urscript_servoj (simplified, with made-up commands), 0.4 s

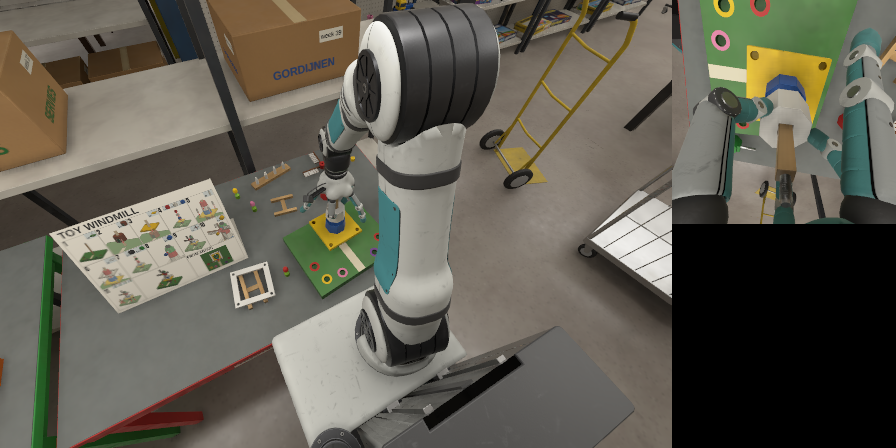R joints 12 15 127 1 38 25, 462 -82 206, 0 1 -100, 78 -62 -1, 50, tips 0 -31 146, 94 -30 144, 20 27 146, -19 27 146, -89 -29 145. Torso joints 734. Base. Camera 5 154 888, 49 -25 -83, -46 -89 0
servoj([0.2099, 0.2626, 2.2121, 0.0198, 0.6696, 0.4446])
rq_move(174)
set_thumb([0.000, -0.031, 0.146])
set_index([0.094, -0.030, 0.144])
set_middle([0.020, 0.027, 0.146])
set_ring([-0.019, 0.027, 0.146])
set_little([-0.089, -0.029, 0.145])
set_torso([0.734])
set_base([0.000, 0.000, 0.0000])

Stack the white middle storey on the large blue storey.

servoj([0.2104, 0.2996, 2.2183, 0.0215, 0.6223, 0.4421])
rq_move(198)
set_thumb([0.000, -0.022, 0.142])
set_index([0.099, -0.032, 0.140])
set_middle([0.012, 0.021, 0.143])
set_ring([-0.013, 0.021, 0.143])
set_base([0.000, 0.000, -0.0001])
